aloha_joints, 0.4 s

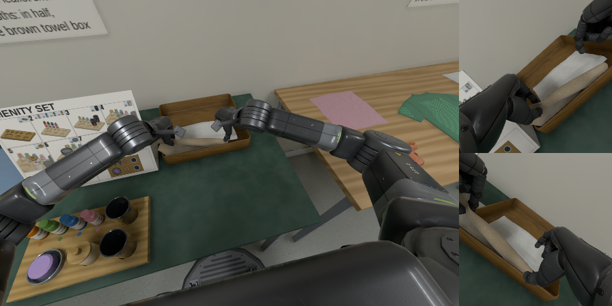R joints 59 39 -68 109 33 -61 58, 525 -83 125, 16 18 -97, 95 23 20, 37, tips 15 11 124, 15 83 125, 6 44 74, -10 40 66, -21 39 60. L joints 57 38 -65 112 29 -73 60, 512 95 132, 16 -10 -98, -97 15 -17, 0, tips 13 -35 125, 17 -51 126, 7 -45 63, -10 -43 56, -22 -42 51. Torso joints 332. Base. Head -12 52. Camera 73 -16 596, 59 -13 -80, -21 -98 0
[0.995, 0.657, -1.128, 1.961, 0.507, -1.279, 1.044, 0.00, 0.013, -0.035, 0.125, 0.017, -0.051, 0.126, 0.007, -0.045, 0.063, -0.010, -0.043, 0.056, -0.022, -0.042, 0.051, 1.030, 0.686, -1.190, 1.894, 0.570, -1.071, 1.012, 0.39, 0.015, 0.011, 0.124, 0.015, 0.083, 0.125, 0.006, 0.044, 0.074, -0.010, 0.040, 0.066, -0.021, 0.039, 0.060, 0.332, 0.000, 0.000, 0.000, -0.210, 0.909]

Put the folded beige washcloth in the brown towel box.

[1.009, 0.655, -1.118, 1.970, 0.516, -1.296, 1.042, 0.00, 0.016, -0.052, 0.119, 0.019, -0.034, 0.118, 0.007, -0.044, 0.063, -0.010, -0.043, 0.056, -0.021, -0.041, 0.051, 1.025, 0.630, -1.194, 1.845, 0.594, -1.106, 1.037, 0.39, 0.015, 0.011, 0.124, 0.015, 0.083, 0.125, 0.006, 0.044, 0.074, -0.010, 0.040, 0.066, -0.021, 0.039, 0.059, 0.332, 0.000, 0.000, 0.000, -0.209, 0.908]
